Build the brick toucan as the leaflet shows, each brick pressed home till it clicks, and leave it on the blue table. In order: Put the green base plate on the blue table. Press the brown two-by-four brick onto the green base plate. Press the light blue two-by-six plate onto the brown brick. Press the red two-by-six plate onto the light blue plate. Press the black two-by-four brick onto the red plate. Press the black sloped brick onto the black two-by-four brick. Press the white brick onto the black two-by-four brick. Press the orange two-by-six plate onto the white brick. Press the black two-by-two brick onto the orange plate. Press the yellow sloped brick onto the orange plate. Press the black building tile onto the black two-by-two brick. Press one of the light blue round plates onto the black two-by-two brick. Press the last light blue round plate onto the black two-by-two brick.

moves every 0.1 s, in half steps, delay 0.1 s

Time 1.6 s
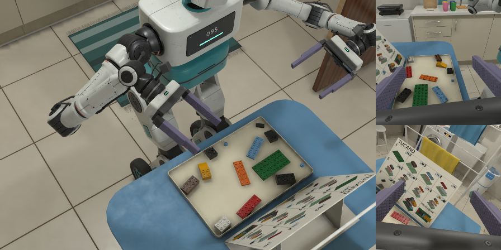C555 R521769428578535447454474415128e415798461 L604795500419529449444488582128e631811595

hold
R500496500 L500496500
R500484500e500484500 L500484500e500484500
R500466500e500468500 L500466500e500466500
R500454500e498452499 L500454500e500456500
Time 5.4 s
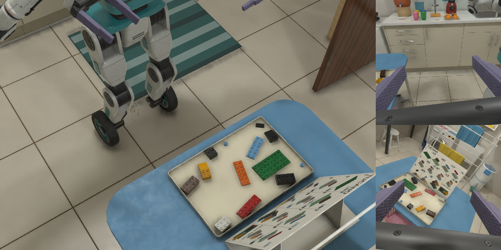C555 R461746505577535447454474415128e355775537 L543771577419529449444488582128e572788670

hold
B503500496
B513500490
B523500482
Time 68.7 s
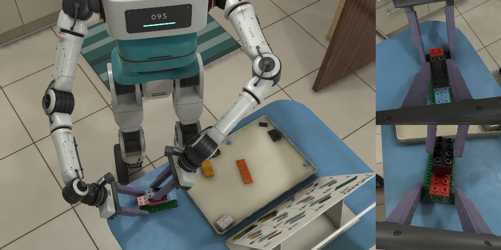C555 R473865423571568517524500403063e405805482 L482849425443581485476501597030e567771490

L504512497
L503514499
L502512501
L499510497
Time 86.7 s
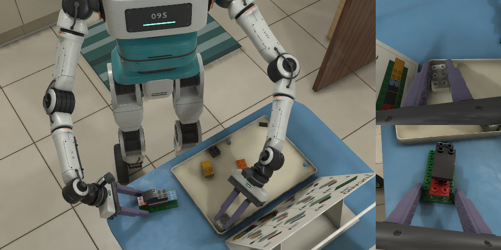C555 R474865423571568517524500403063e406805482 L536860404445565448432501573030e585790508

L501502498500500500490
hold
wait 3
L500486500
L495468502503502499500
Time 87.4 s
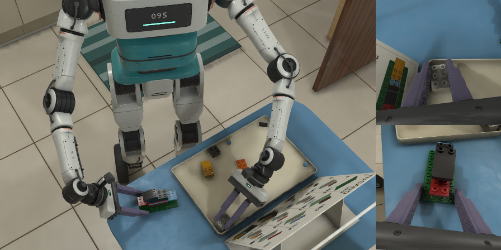C555 R474865423571568517524500403063e406805482 L536860404445565448432500573030e586790509

L473452513503506499500e524466497
L448450527500514500500e525466499
L429456538500522500500
L416462542502528501500
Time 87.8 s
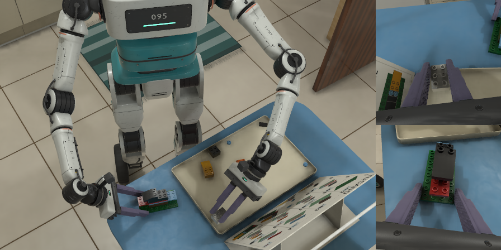C555 R474865423571568517524500403063e405806482 L530851407443566451435501576030e590784508

L409472546502530501500
L409476546499532502500
L409478546499532502500
L410480544502530501500
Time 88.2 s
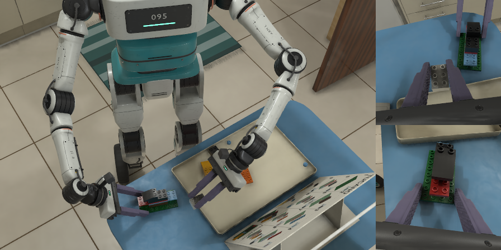C555 R474865423571568517524500403063e405806482 L511844417433566465454500589030e588782506

L410486540502528501500
L418494533500524500500
L439504518500514500500
L462512505500506500500
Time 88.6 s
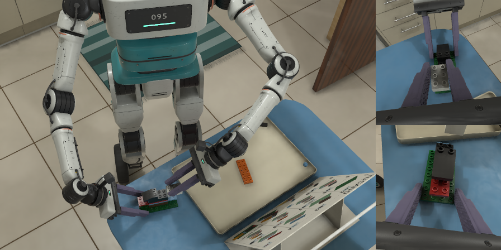C555 R474865423571568517524500403063e405806482 L490841426427566481475500597030e580782500

L483512498
L495504497
hold
hold
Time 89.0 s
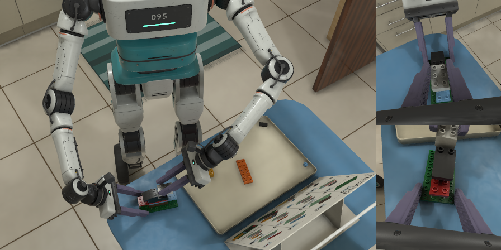C555 R474865423571568517524500403063e405806482 L486843426427566482476500597030e578783499

L498506499500498500500
L498514499
L498516499
L500514500
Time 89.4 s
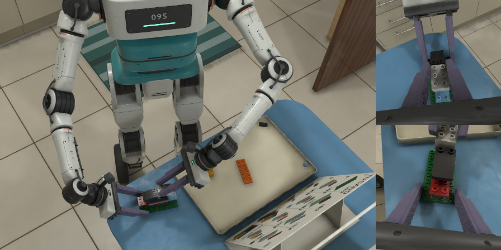C555 R474865423571568517524500403063e405806482 L486844426427566481475500597030e578784499

L497508496
L496504494
L500504496
L505504498
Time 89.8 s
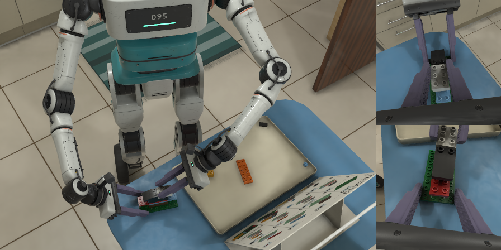C555 R474865423571568517524500403063e405806482 L486846426427566481475500597030e577785499

L502504501
L497504505500498500500
L498506504
L501508503
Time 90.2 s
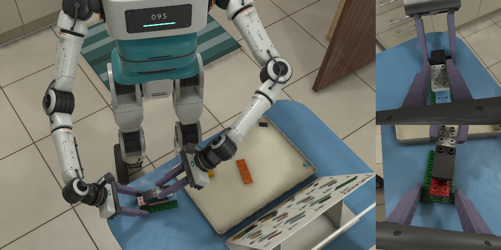C555 R474865423571568517524500403063e405806482 L486846426427565480474501596030e577785499

L503514504503502499500
L503520504502502496500
L504526506503502495500
L505528507
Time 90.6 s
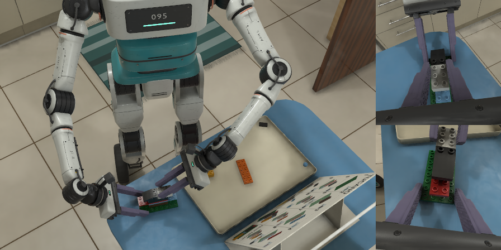C555 R474865423571568517524500403063e405806482 L486846426427565480474500597030e577786499

L505526507504502496500
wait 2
L503514504502502496500
L500504500501502498515
L500500500501502498514
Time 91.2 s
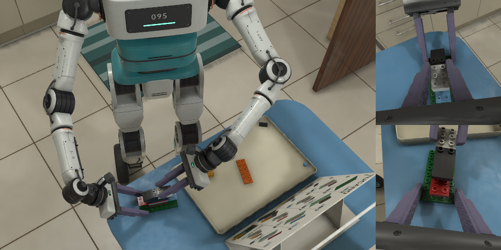C555 R474865423571568517524500403063e405806482 L486847426427565480474500597030e577786499

hold
hold
L501500498500500500500
hold
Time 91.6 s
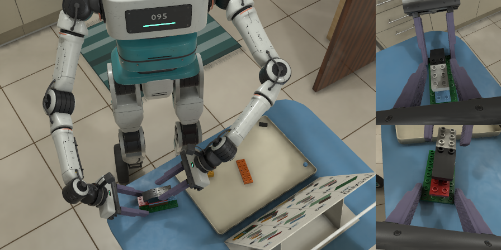C555 R474865423571568517524500403063e405806482 L486847426427566481475500597044e577786499

hold
hold
L502498501
L510490503
L524480506
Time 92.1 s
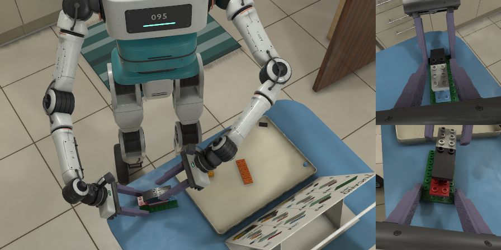C555 R474865423571568517524500403063e405806482 L487846426427566481474500597044e578785499

L546476515500494500500
L567478523501486498500
L566488525502476496500e567466541
L554498521503470495500e556460535
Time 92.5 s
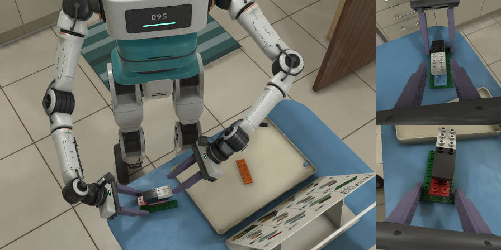C555 R474865423571568517524500403063e405806482 L498841429430566475467500594044e587782504

L546506519503466495500e546462532
L547508517504464497500e539462529
L546508519504464497500e533468528
L544510520504466496500e527482527
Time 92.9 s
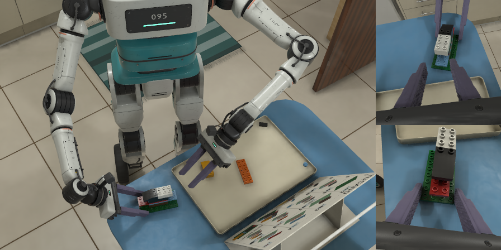C555 R474865423571568517524500403063e405805482 L509842434441569459443500582044e598773512

L545510518506466496500
L547512517505464498500
L547512517504464497500
L546512516504464496500
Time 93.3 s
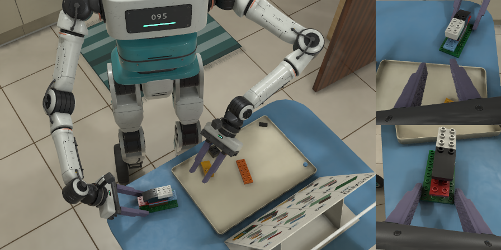C555 R474865423571568517524500403063e405806482 L519844438455572447424500565044e603773519

L546510516504464496500
L547510517504464497500
L549512518505464498500e507512522
L547512517505464498500e503508513
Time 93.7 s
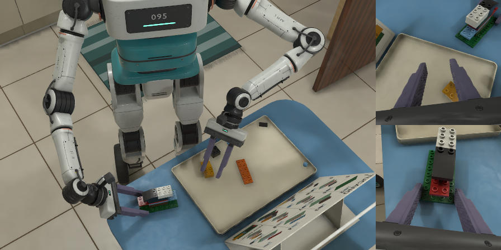C555 R474865423571568517524500403063e405806482 L529846442472575439409500542044e606778526

L547512517505464498500
L548512520505464498500
L549510518505464498500
L546512519505464498500
